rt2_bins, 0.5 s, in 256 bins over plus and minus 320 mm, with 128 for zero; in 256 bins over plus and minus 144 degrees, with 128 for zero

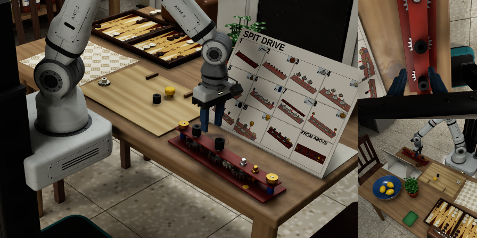R 286 -369 95, 0 0 -100, -100 7 0, 41. Base. Camera -783 -1266 920, 63 60 -50, 70 -71 3

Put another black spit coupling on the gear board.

0 124 114 127 128 128 128 159 128 128 128
